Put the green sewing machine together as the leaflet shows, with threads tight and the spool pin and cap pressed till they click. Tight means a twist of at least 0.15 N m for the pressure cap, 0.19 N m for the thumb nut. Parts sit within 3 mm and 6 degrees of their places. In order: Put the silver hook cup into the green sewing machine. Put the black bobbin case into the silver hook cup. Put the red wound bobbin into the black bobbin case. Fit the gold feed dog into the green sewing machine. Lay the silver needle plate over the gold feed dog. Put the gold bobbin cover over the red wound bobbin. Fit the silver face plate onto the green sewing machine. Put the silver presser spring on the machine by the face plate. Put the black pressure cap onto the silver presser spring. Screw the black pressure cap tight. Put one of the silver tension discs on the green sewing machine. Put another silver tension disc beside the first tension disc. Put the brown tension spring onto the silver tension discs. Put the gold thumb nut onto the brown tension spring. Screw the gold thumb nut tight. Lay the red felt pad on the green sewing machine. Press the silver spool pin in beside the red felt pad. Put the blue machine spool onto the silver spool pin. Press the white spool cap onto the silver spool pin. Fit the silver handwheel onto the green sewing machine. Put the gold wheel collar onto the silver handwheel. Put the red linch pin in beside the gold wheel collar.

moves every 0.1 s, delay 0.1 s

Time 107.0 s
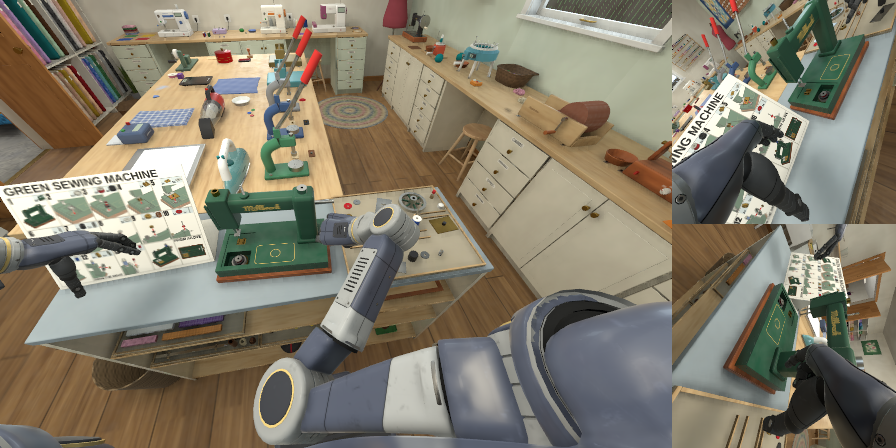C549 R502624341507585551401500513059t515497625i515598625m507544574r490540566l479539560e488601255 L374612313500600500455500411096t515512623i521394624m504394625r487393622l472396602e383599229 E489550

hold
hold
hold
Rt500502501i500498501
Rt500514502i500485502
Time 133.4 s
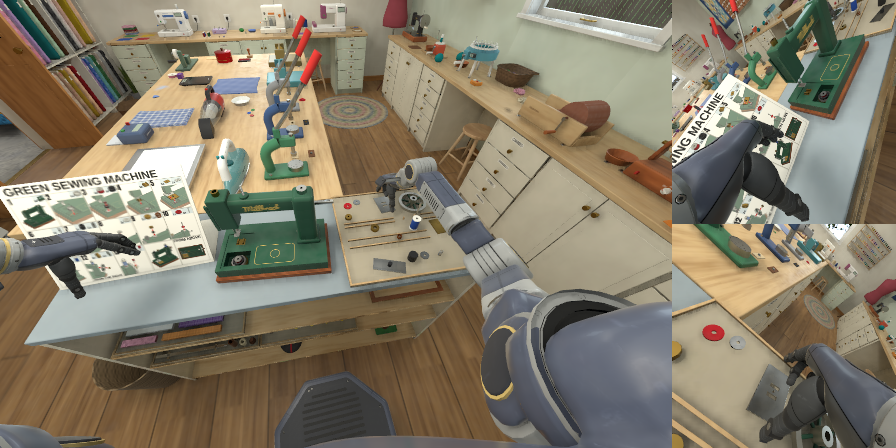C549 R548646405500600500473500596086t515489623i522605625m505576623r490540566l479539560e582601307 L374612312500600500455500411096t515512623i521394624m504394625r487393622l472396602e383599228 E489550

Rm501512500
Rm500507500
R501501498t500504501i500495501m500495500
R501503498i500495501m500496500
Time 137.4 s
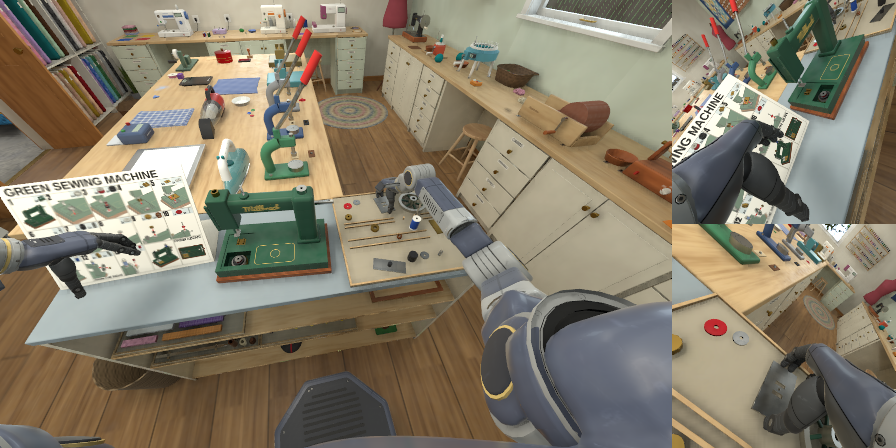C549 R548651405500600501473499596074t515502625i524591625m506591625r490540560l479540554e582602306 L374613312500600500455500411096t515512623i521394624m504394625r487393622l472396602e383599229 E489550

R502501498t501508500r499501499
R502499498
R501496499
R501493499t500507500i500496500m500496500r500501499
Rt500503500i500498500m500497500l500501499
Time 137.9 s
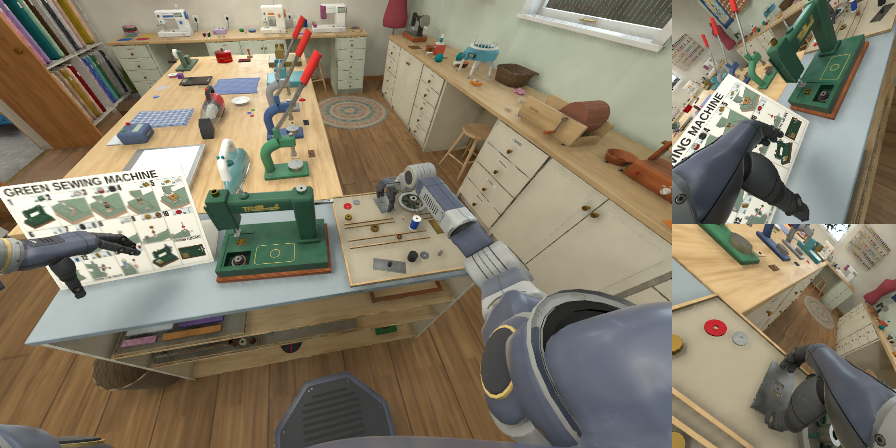C549 R548649405500600501473499596065t515508625i523588625m506589625r490541560l479540554e582602306 L374613312500600500455500411096t515512623i521394624m504394625r487393622l472396602e383599228 E489550

R501497499t500494500i500502500m500502500r500499507l500499506
Rt500493500
Ri500503500r500499506
hold
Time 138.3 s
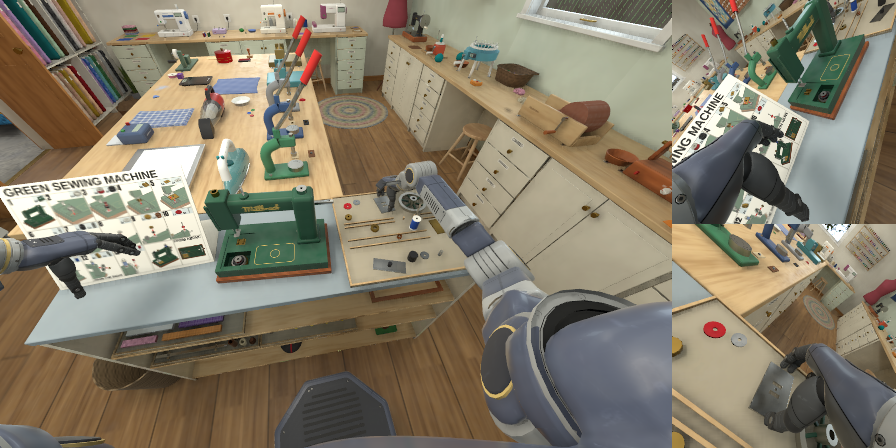C549 R548648405500600501473499596070t515505625i523589625m506590625r490540565l478539559e583602306 L374613312500600500455500411096t515512623i521394624m504394625r487393622l472396602e383599228 E489550

hold
Rt500496500i500504500m500504500
R500499498t500495500
Rt500496500
hold
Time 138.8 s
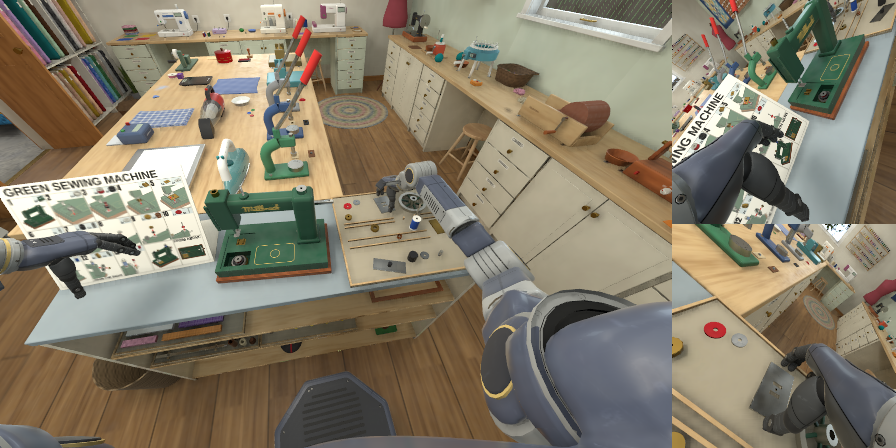C549 R548648405500600501473499596080t515499625i524594625m506594625r490540566l478539560e583602306 L374613312500600500455500411096t515512623i521394624m504394625r487393622l472396602e383599228 E489550

Ri500501500
R501502499
R501504499
R500505499
R500505499
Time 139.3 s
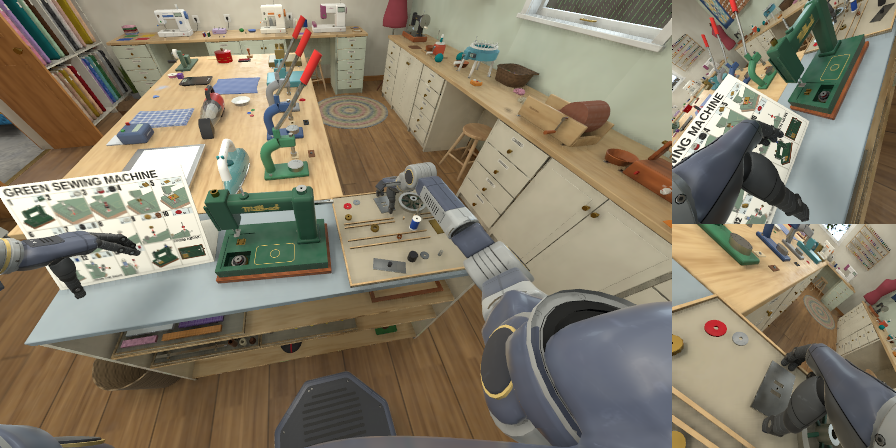C549 R548650405500600501473499596080t515499625i524594625m506594625r490540566l478539560e582602306 L374613312500600500455500411096t515512623i521394624m504394625r487393622l472396602e383599228 E489550

R500505499
R500505499
hold
R501505498
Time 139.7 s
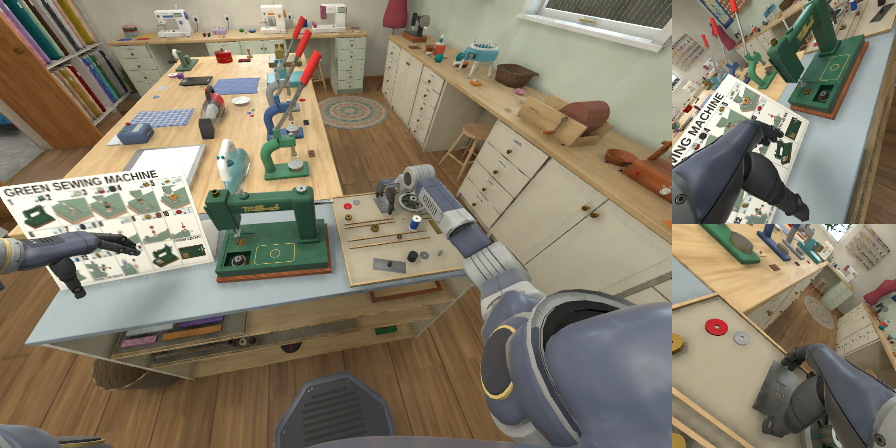C549 R548651405500600501473499596081t515498624i524595625m506594625r490540566l478539560e582603306 L374613312500600500455500411096t515512623i521394624m504394625r487393622l472396602e383599229 E489550

Rt501501500m500500501
Rt501502500
Rm500501501
hold
hold
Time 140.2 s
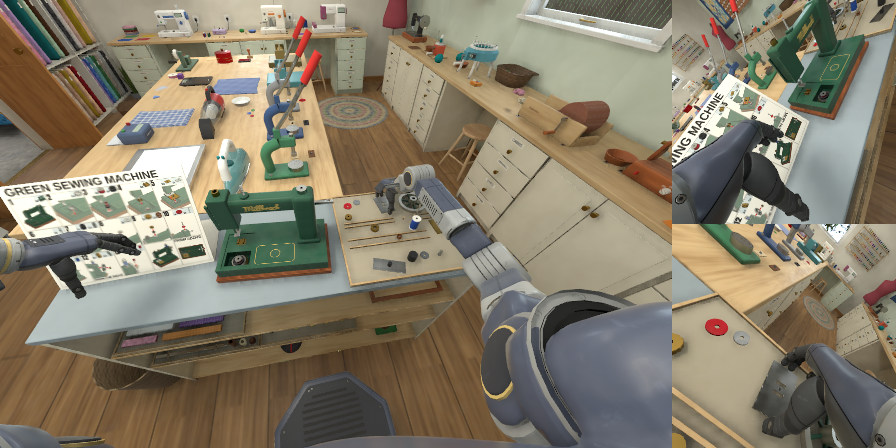C549 R548651405500600501472498596081t515498624i524595625m506594625r490540566l478539560e582603306 L374613313500600500455500411096t515512623i521394624m504394625r487393622l472396602e383599229 E489550

Rt501506500i500495500m500495500
hold
Rt500504500i501500500m500499500
Rt501509501i500499500m500498500r500500499l500500499
Ri500498500m500497500r500500497l501500498
Rt501510501i499496500m500495500l501500497
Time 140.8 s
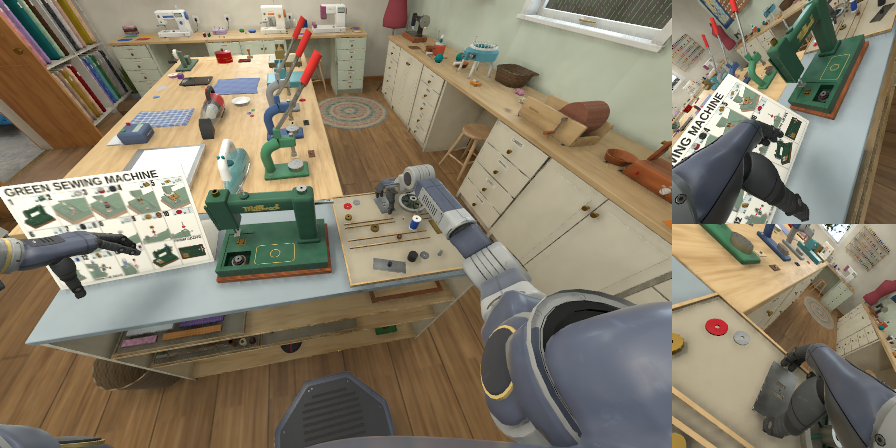C549 R548651405500600501472499596078t515500624i524592625m506593625r490540566l478539559e582603306 L374613313500600500455500411096t515512623i521394624m504394625r487393622l472396602e383599229 E489550

Rt501510501r500500497
R501499497t501510501r500501498l500501498
R502490495500500500500
R502487484t500508500i500495500m500495500r500501499
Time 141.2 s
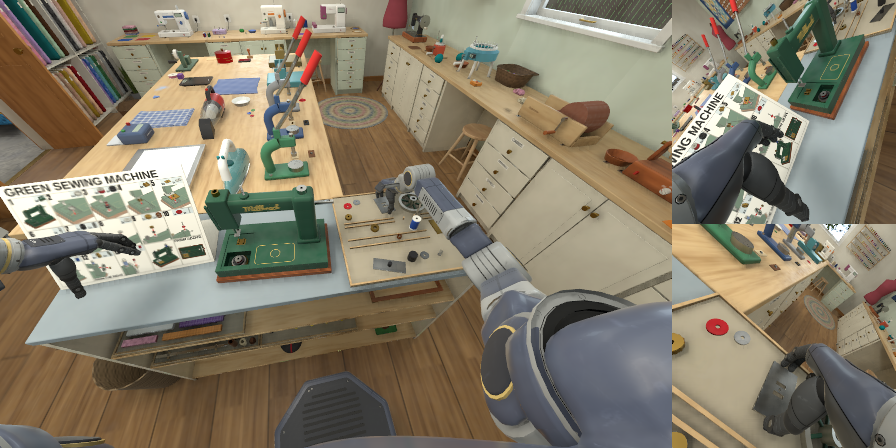C549 R548650405500600501472499596073t515503624i523591625m506591625r490540563l479539557e582603306 L374613312500600500455500411096t515512623i521394624m504394625r487393622l472396602e383599229 E489550

R501491466t500506500i500495500m500496500r500500499l500500499
R501497455t499495499i501501500m500501500r500500502l500500502e515520468
R500499455e512519468
R500501466r500500503
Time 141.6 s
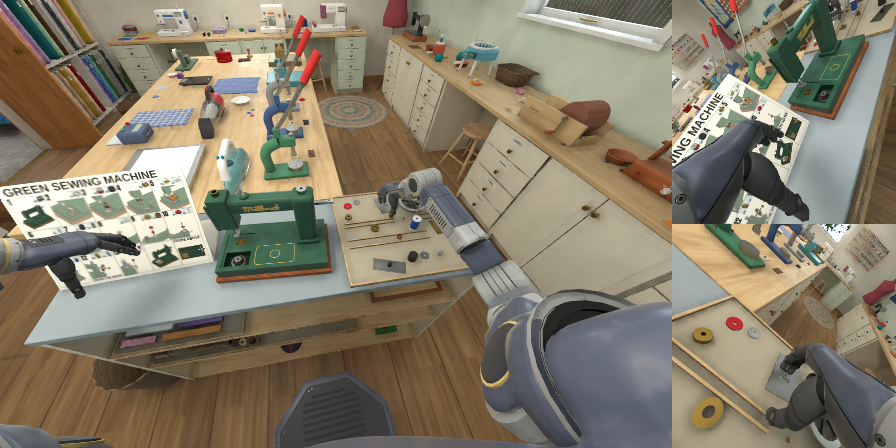C549 R548647392500600502473498596060t515511625i523586625m506586625r490541562l478540556e588609296 L374613312500600500455500411096t515512623i521394624m504394625r487393622l472396602e383599228 E489550

R500504485t500497500i500501500r500500502l500500502
R500504497
Rr500499501
Rl501499501
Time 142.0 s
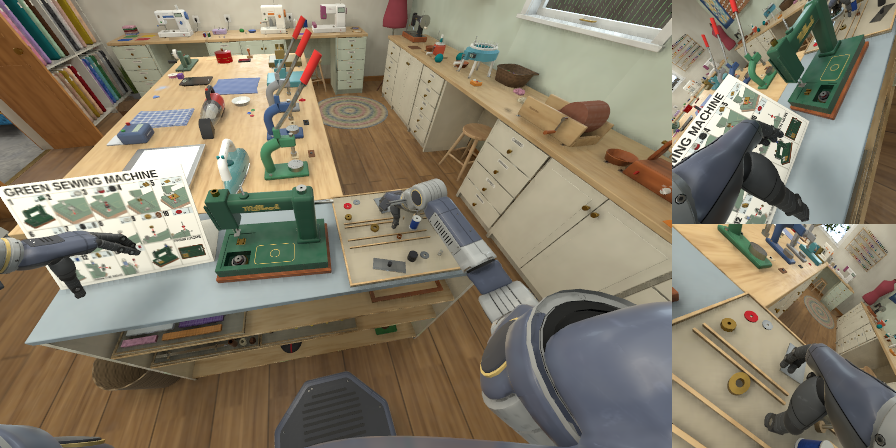C549 R548648384500600501473499596070t515504624i524589625m506589625r490541565l478540559e589613289 L374613312500600500455500411096t515512623i521394624m504394625r487393622l472396602e383599228 E489550

R501499499
hold
hold
hold
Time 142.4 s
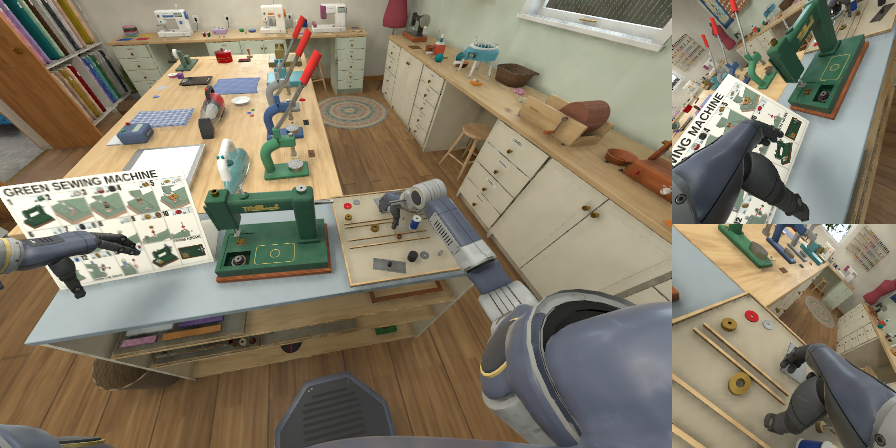C549 R548648384500600501472499596070t515504624i524589625m506589625r490540566l479539560e589613290 L374612312500600500455500411096t515512623i521394624m504394625r487393622l472396602e383599228 E489550

R500497501
R500494504
R500493508
R500493513
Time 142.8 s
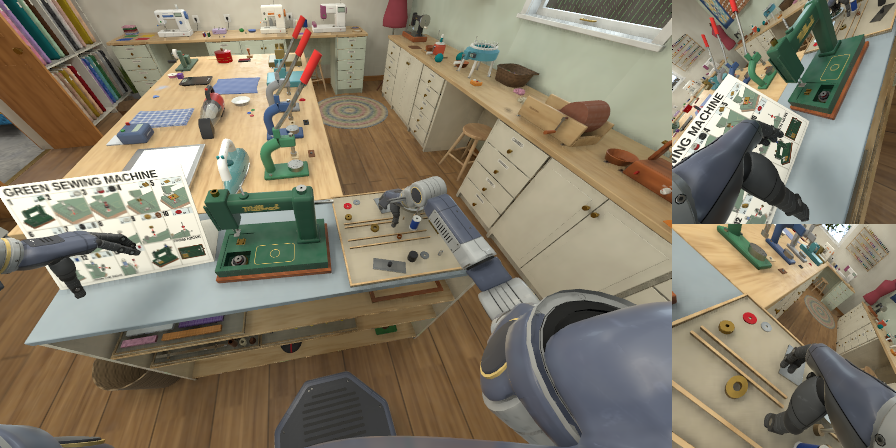C549 R548646386500600501472499596070t515504624i524589625m506589625r490540566l479539560e589611292 L374612312500600500455500411096t515512623i521394624m504394625r487393622l472396602e383599228 E489550

R500497519
R502500524500500500500
R503500524
R502499520500500500500
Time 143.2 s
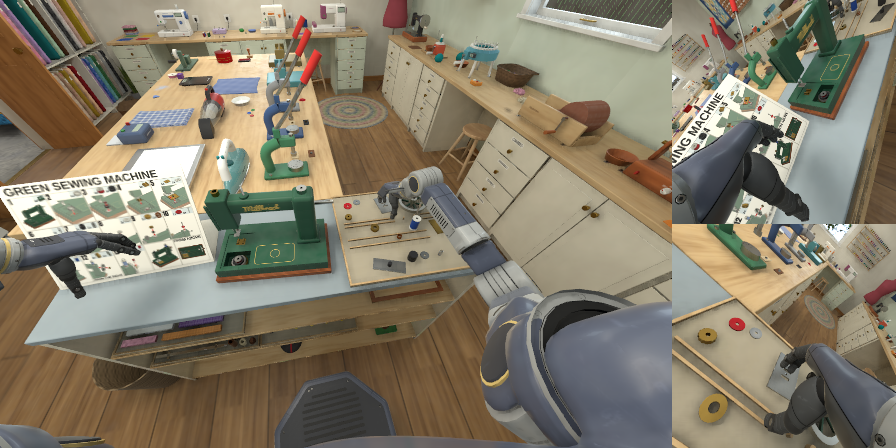C549 R548646396500600500472500596070t515504624i524589625m506589625r490540566l479539560e586606300 L374613312500600500455500411096t515512623i521394624m504394625r487393622l472396602e383599228 E489550

R502499514
R502499508500500500500
R502499504
hold
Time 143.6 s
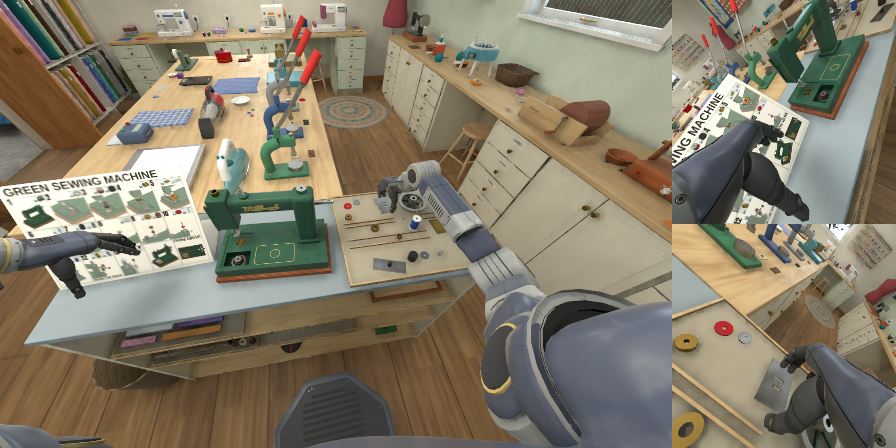C549 R549645400500600500472500596070t515504624i524589625m506589625r490540566l479539560e585604303 L374612312500600500455500411096t515512623i521394624m504394625r487393622l472396602e383599228 E489550

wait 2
Ri499501500
Rt500496501i497505501m499488498
Rt500490500i495509500m499467482
Rt501490500i494513499m500459463
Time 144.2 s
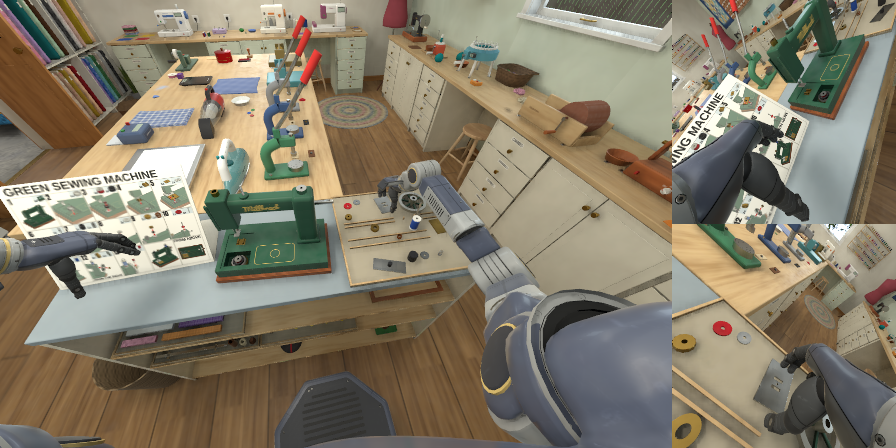C549 R549646401500600500472500596071t515503624i523591626m506587625r490540566l479539560e585604303 L374612312500600500455500411096t515512623i521394624m504394625r487393622l472396602e383599228 E489550

Rt500489498i494508498m501468458
Rt500492498i496506498m501487471
Rt500495499i498502499m501496487
Rm500499494
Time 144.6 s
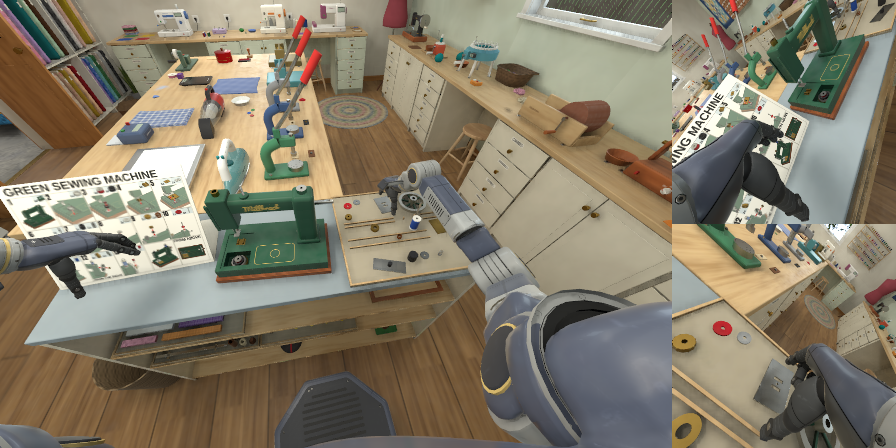C549 R549646401500600500472500596068t515489623i515601625m506544580r490540566l479539560e585604303 L374612312500600500455500411096t515512623i521394624m504394625r487393622l472396602e383599228 E489550

Rm500500496
Rt500514502i500491501
Rt500511501i500488501
Rt500513500i500489500
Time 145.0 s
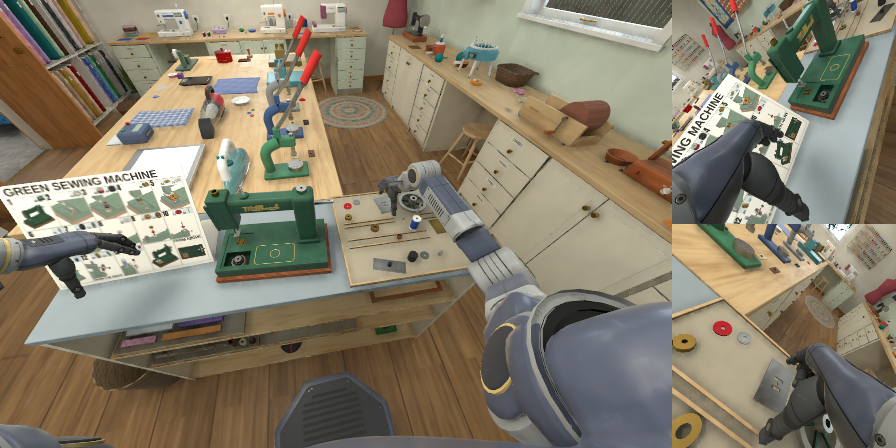C549 R549646401500600500472500596067t515491624i515601625m506543575r490540566l479539560e585604303 L374612312500600500455500411096t515512623i521394624m504394625r487393622l472396602e383599228 E489550

Rt500508496
Rt500510490i500493489
Rt501512483i501489482
Rt501509486i501490484
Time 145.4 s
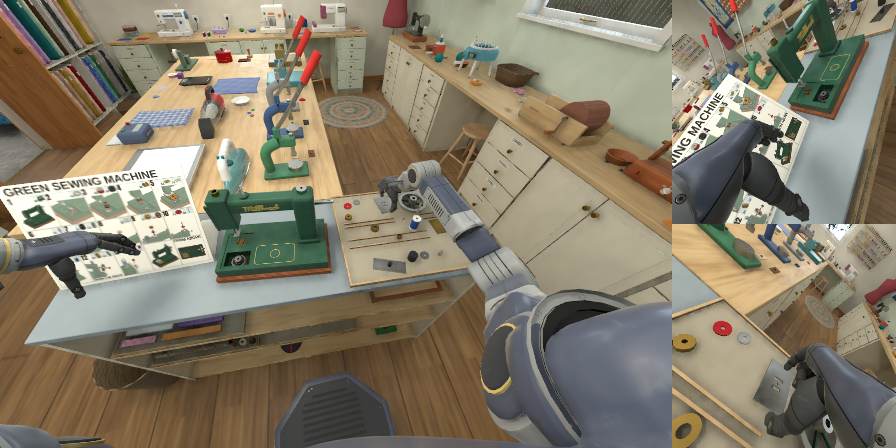C549 R549646401500600500472500596040t515509618i515585621m506544575r490540566l479539560e585604303 L374612312500600500455500411096t515512623i521394624m504394625r487393622l472396602e383599228 E489550

Rt500509493i501493493
Rt499503499i499499501m500500499l500500499
Rt500502499i500498499l500500499
Rt500502498i500498498l499500500
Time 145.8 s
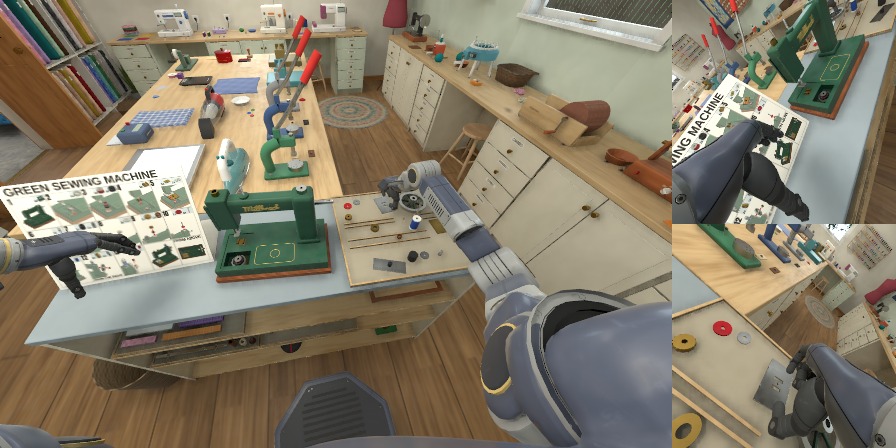C549 R549646401500600500472500596026t516518607i516575608m506544574r490540566l479539559e585604303 L374612312500600500455500411096t515512623i521394624m504394625r487393622l472396602e383599228 E489550

Ri501498498l500500501
Rt500501499i500498499
Rt501503499i501495498m500500499r500501499l501500499
Rt500501500i500499500m500500501r500500501l501500500
Rt500502500i500497500m500500499r500501500l500500499
Rt500499500i500502501m500500501r500500501l500500501
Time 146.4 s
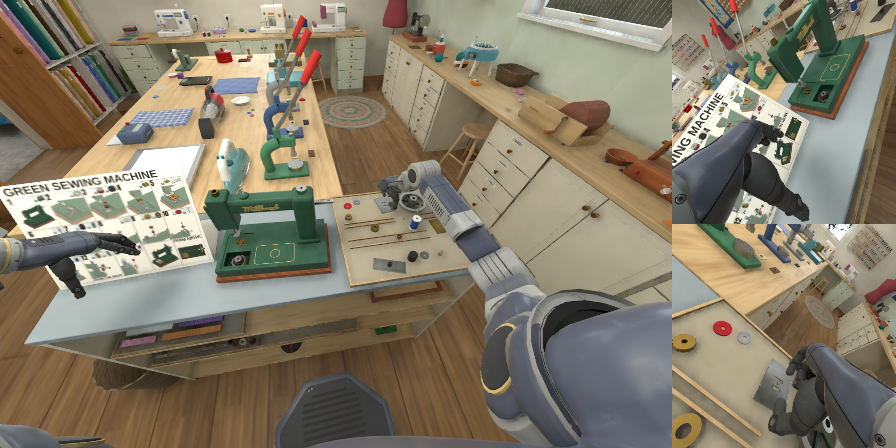C549 R549646401500600500472500596022t516521606i517572607m506544574r490540566l479539559e585604303 L374612312500600500455500411096t515512623i521394624m504394625r487393622l472396602e383599228 E489550

Rt500499500
hold
Ri502497502
Ri502497502
hold
Ri502497501
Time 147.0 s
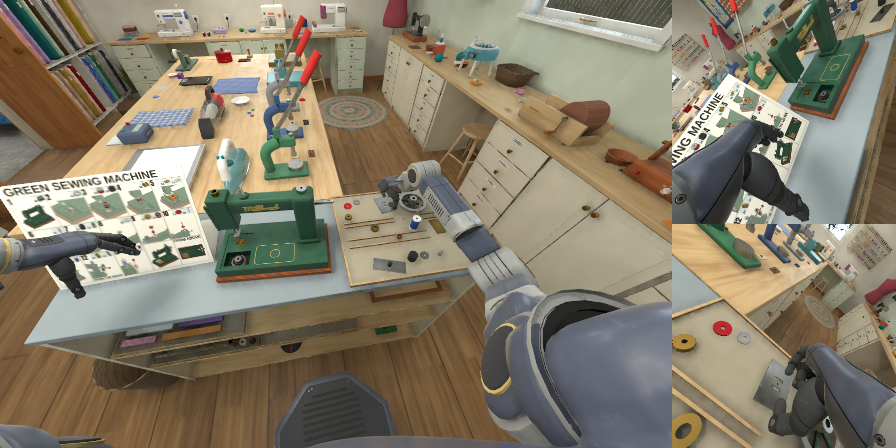C549 R549646401500600500472500596022t516520606i519570609m506544574r490540566l479539560e585604303 L374612312500600500455500411096t515512623i521394624m504394625r487393622l472396602e383599228 E489550

hold
Ri501497501
Ri501497501
hold
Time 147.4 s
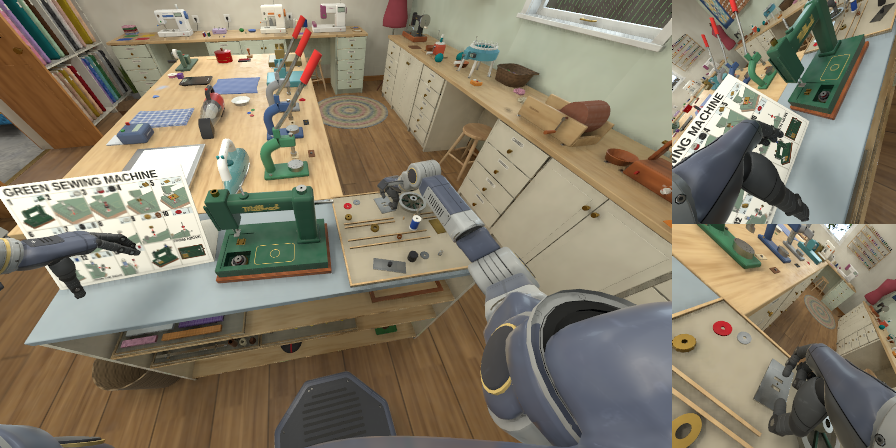C549 R549646401500600500472500596020t516520606i520568610m506544574r490540566l479539560e585604303 L374612312500600500455500411096t515512623i521394624m504394625r487393622l472396602e383599228 E489550

Ri500499501
Ri500500501
Ri500500501
Ri500501501
Ri500501501
Ri500497501
Ri500498501
Ri500499501
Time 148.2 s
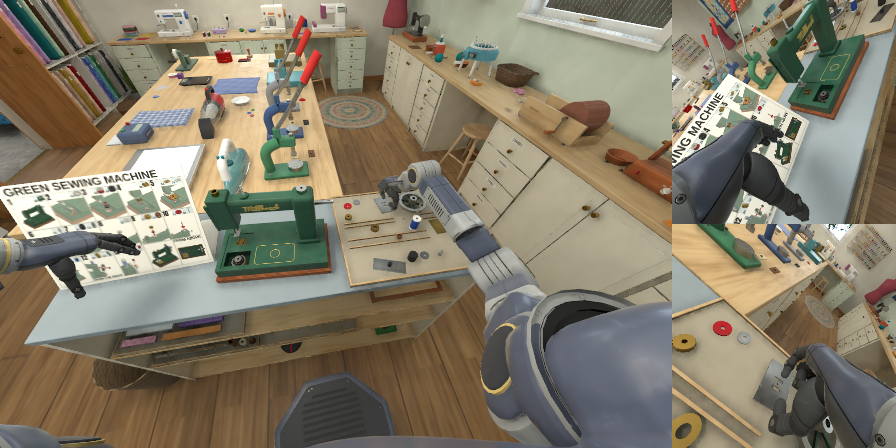C549 R549646401500600500472500596019t516520606i521565613m506544574r490540566l479539560e585604303 L374612312500600500455500411096t515512623i521394624m504394625r487393622l472396602e383599228 E489550

Ri500504502
hold
Ri500504502
hold
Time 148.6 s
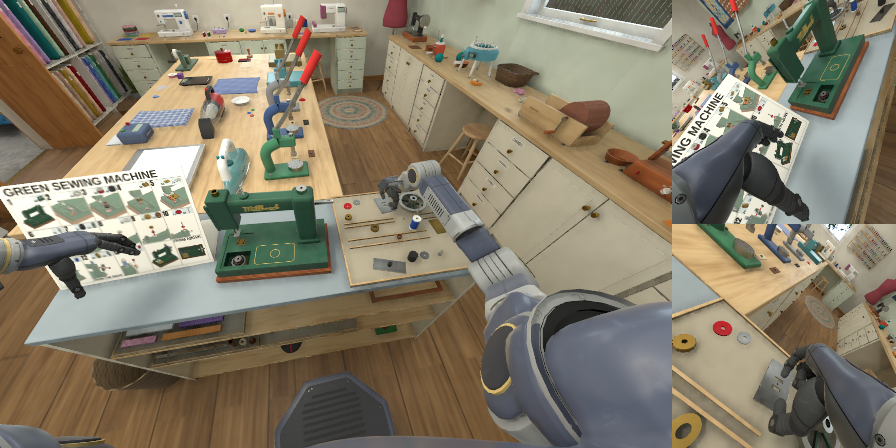C549 R549646401500600500472500596021t516520606i521570616m506544574r490540566l479539560e585604303 L374612312500600500455500411096t515512623i521394624m504394625r487393622l472396602e383599228 E489550

Ri500502501
Ri500502501
Ri500502501
Ri500501501
Ri500501501
Ri500501501
Ri500501501
Ri500501501
Ri500501501
Ri500502501
Ri500502501
R501500498i500504502
R501502497502501500500i500504502
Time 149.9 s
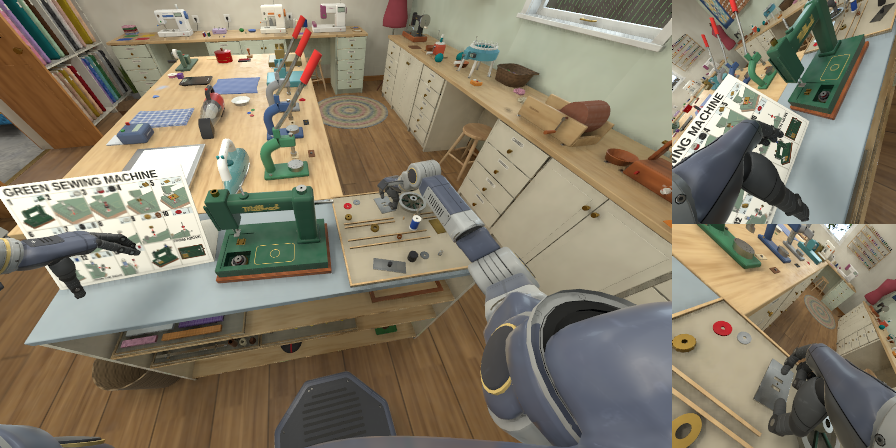C549 R549646400500600500472500596024t516520606i521576620m506544574r490540566l479539560e585604303 L374612312500600500455500411096t515512623i521394624m504394625r487393622l472396602e383599228 E489550

R503505496505502501500i500504502
R506508494507503502500i500504502e505512484
R506508494507503502500i500504502
R504506496506502501500i500504502
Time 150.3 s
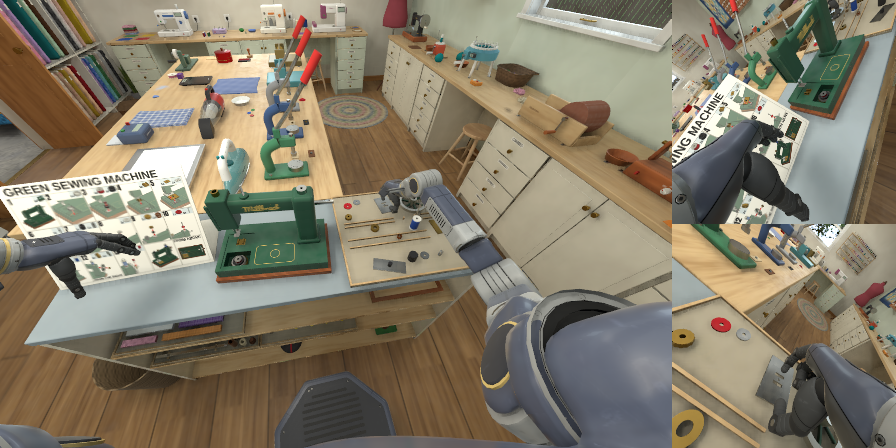C549 R550649399498600509476491597027t516520606i521581623m506544574r490540566l479539560e586609297 L374613312500600500455500411096t515512623i521394624m504394625r487393622l472396602e383599228 E489550

R502503498503501501500i500504501
Ri500505501
Ri500505501
Ri500504501
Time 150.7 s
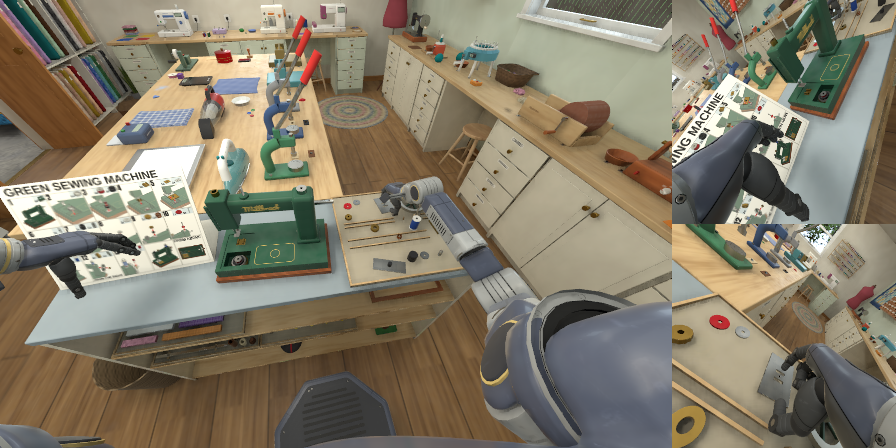C549 R551650399497599511477488597030t516520606i521586624m506544574r490540566l479539560e586610295 L374613312500600500455500411096t515512623i521394624m504394625r487393622l472396602e383599228 E489550

Ri500504501
Ri500501501
Ri501513498
Ri501517496
Ri501516496
Ri501510498
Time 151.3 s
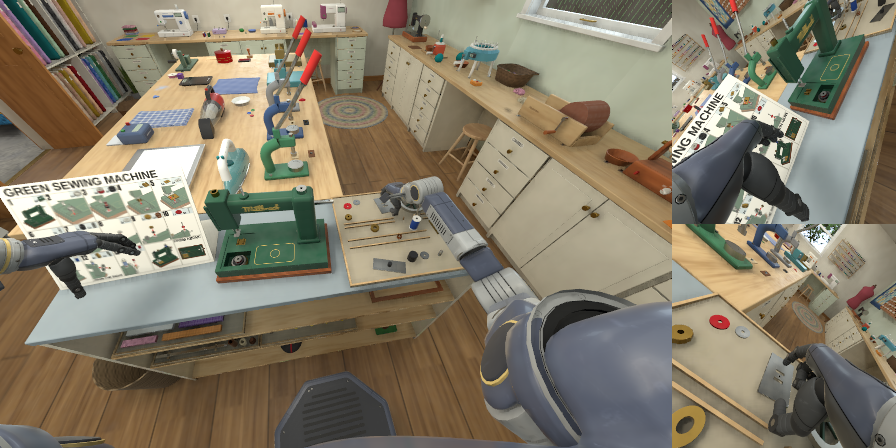C549 R551650399497599511477488597038t516520606i521604623m506544574r490540566l479539560e586610295 L374613312500600500455500411096t515512623i521394624m504394625r487393622l472396602e383599228 E489550

hold
Ri500504499
Ri500506498
hold
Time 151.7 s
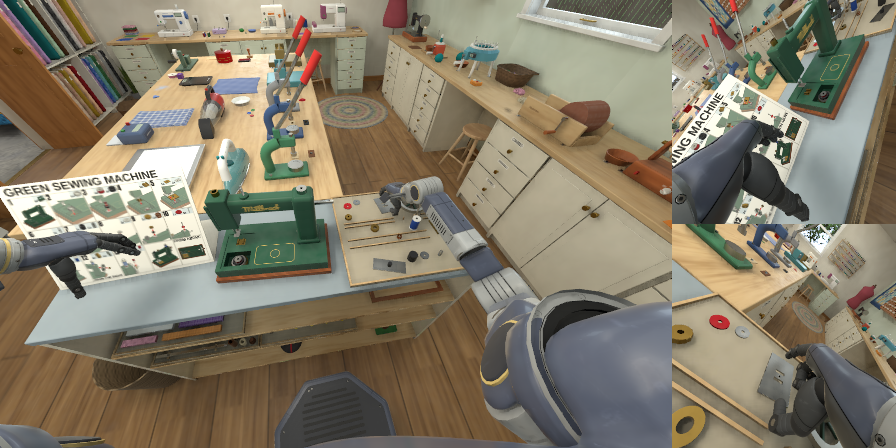C549 R551650399497599511477488597042t516520606i522611621m506544574r490540566l479539560e586610295 L374613312500600500455500411096t515512623i521394624m504394625r487393622l472396602e383599228 E489550

Ri500505498
Ri500505498
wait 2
R504501500501500500500
R508503501502500500500
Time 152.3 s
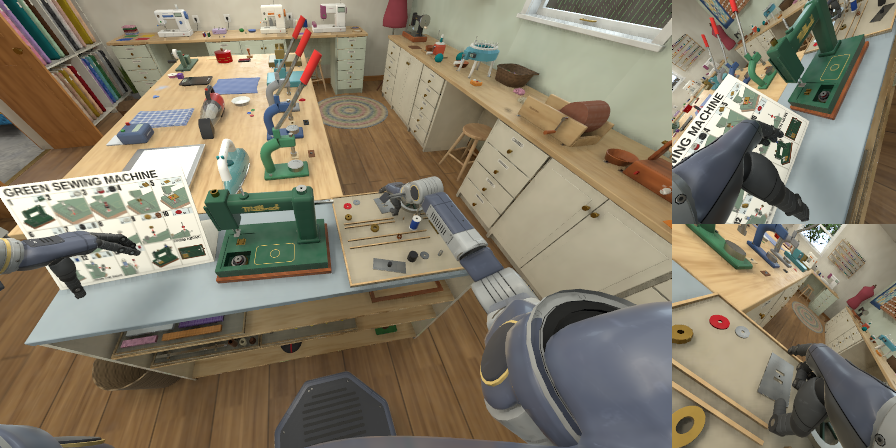C549 R551650399497599511477488597047t516520606i522620617m506544574r490540566l479539560e586610295 L374613312500600500455500411096t515512623i521394624m504394625r487393622l472396602e383599228 E489550

R509504502502500501500
R507504502
R504505501
R502505500501500500500
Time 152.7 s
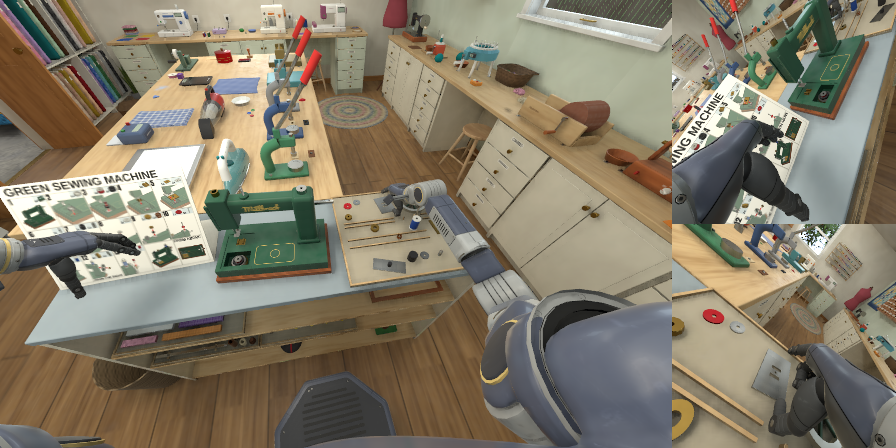C549 R554652400497599513477486596047t516520606i522620617m506544574r490540566l479539560e587611294 L374613312500600500455500411096t515512623i521394624m504394625r487393622l472396602e383599228 E489550

R500505499
R501504498
R500502500
R500500502
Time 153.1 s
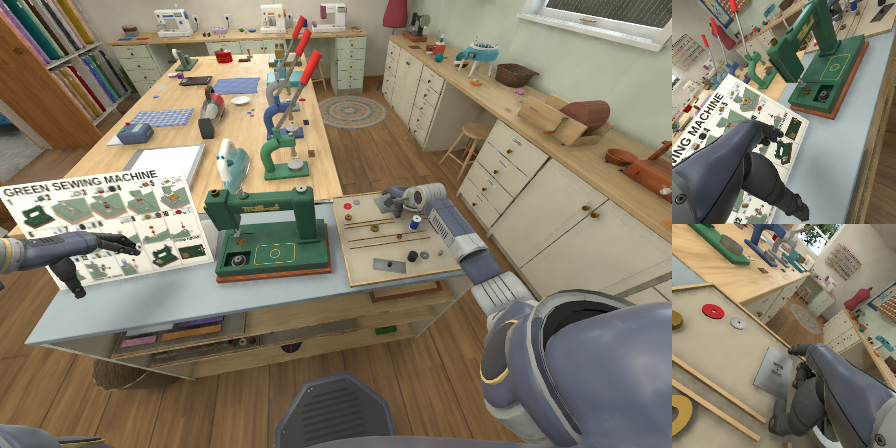C549 R554654400497599514477486596047t516520606i522620617m506544574r490540566l479539560e586612294 L374613312500600500455500411096t515512623i521394624m504394625r487393622l472396602e383599228 E489550

R500499502
R500499501
hold
hold
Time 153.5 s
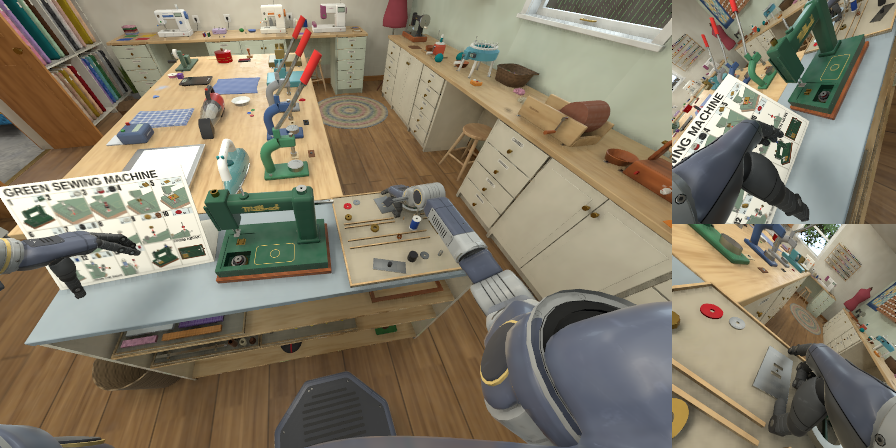C549 R554654401497599514477486596047t516520606i522620617m506544574r490540566l479539560e586611295 L374613312500600500455500411096t515512623i521394624m504394625r487393622l472396602e383599228 E489550

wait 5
R500500499
hold
hold
hold
Ri499497501
Ri499495502
Ri500497502
Ri500498501
Ri500498501
Ri500497501
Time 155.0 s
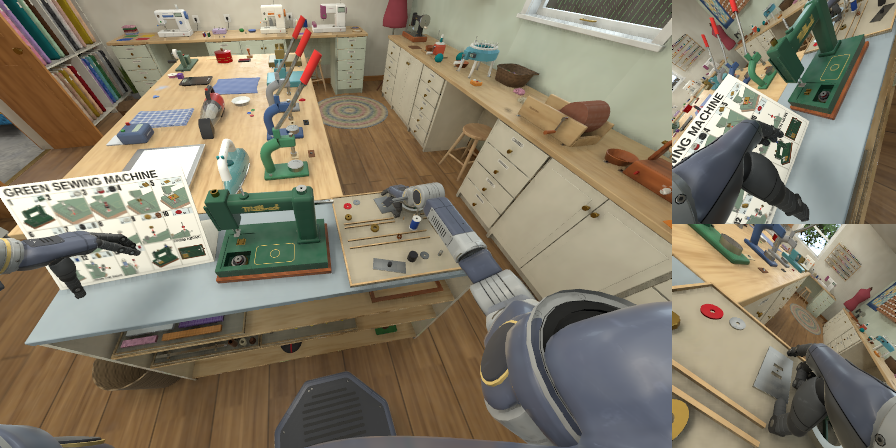C549 R554654401497599514477485596045t516520606i522616619m506544574r490540566l479539560e586611295 L374613312500600500455500411096t515512623i521394624m504394625r487393622l472396602e383599228 E489550

Ri500498501
Ri500498501
Ri500498501
Ri500498501
Ri500498501
Ri500498501
Ri500498501
R501501498
Ri500498501
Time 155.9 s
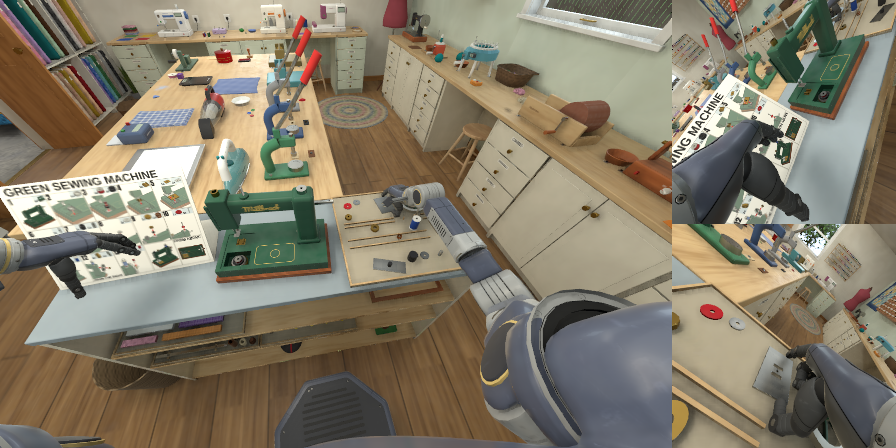C549 R554654401497599514477485596043t516520606i522612621m506544574r490540566l479539560e586611295 L374613312500600500455500411096t515512623i521394624m504394625r487393622l472396602e383599228 E489550

hold
R501501499
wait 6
Ri500496502
hold
hold
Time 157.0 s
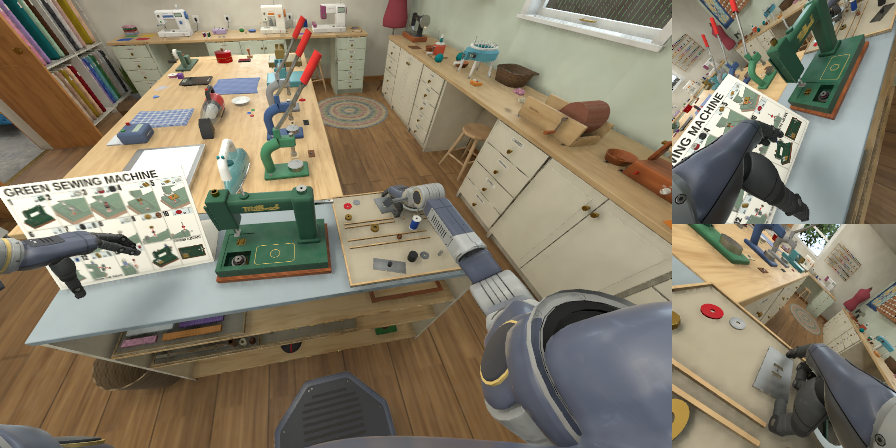C549 R554654401497599514477485596043t516520606i522613621m506544574r490540566l479539560e586611295 L374613312500600500455500411096t515512623i521394624m504394625r487393622l472396602e383599228 E489550

hold
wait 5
R500499499496500499500
R500497499492500498500
R500496499491500497500
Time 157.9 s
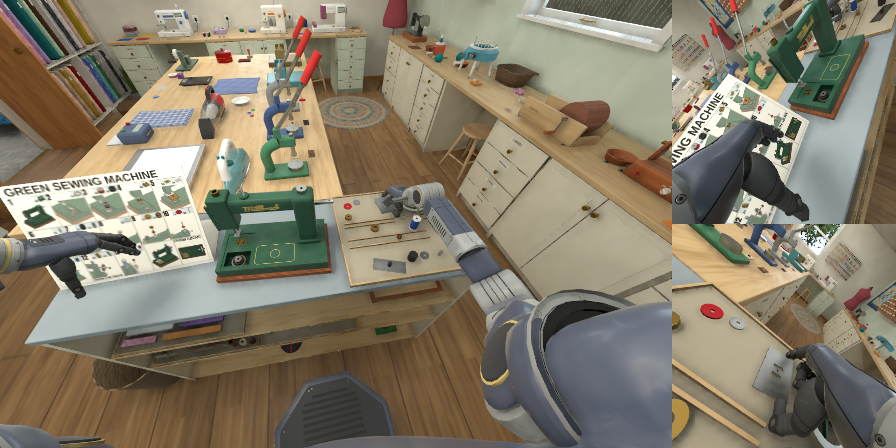C549 R554654401497599512477487596043t516520606i522612622m506544574r490540566l479539560e586610296 L374613312500600500455500411096t515512623i521394624m504394625r487393622l472396602e383599228 E489550

R500495499492500497500
hold
hold
R501499499499500500500
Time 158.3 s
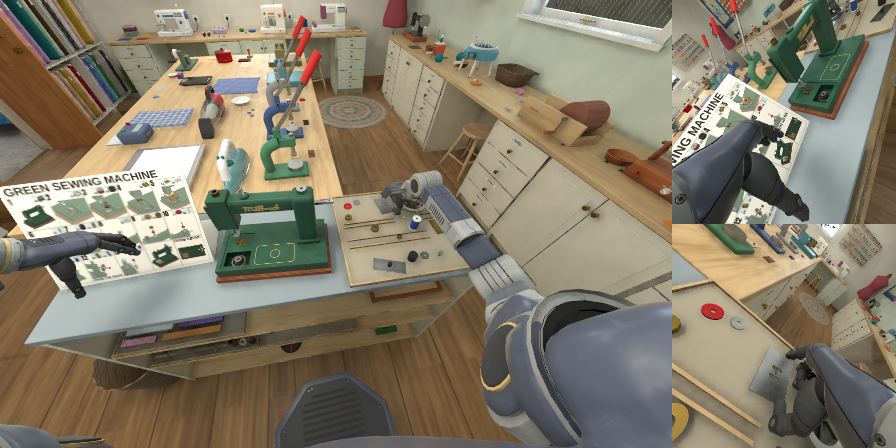C549 R554652401501600502477498597042t516520606i521611622m506544574r490540566l479539560e585606300 L374613312500600500455500411096t515512623i521394624m504394625r487393622l472396602e383599228 E489550

hold
hold
hold
hold
R501499499
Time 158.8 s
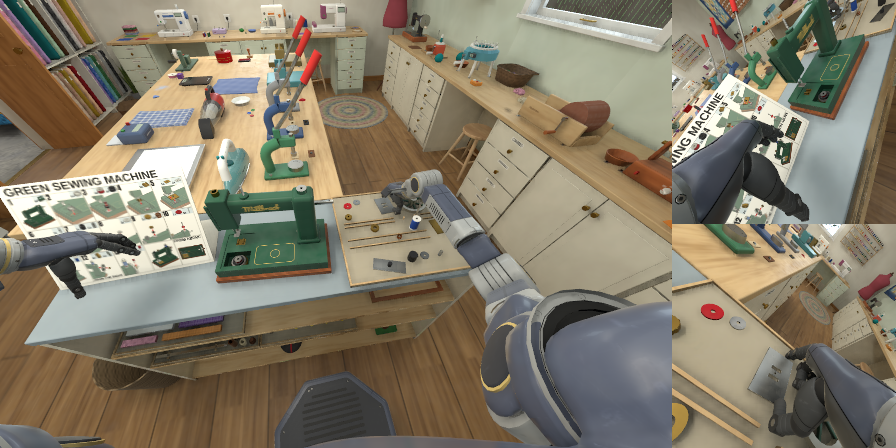C549 R554652401501600502477499597042t516520606i522610622m506544574r490540566l479539560e585606301 L374613312500600500455500411096t515512623i521394624m504394625r487393622l472396602e383599228 E489550

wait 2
R500499499i500498501
Ri500497501
Ri501506497
Ri502511494
Ri502515492
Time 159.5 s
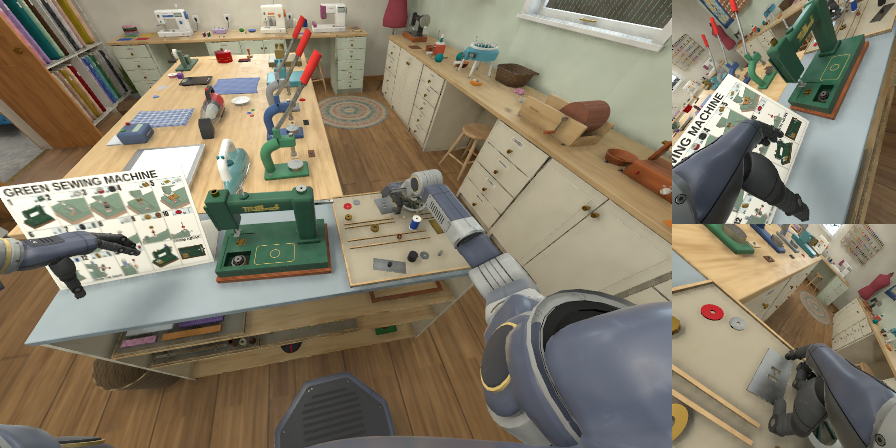C549 R554652401501600501477499597042t516520606i522610622m506544574r490540566l479539560e585606301 L374613312500600500455500411096t515512623i521394624m504394625r487393622l472396602e383599228 E489550

Ri501509495
Ri500502499
Ri499497502
hold
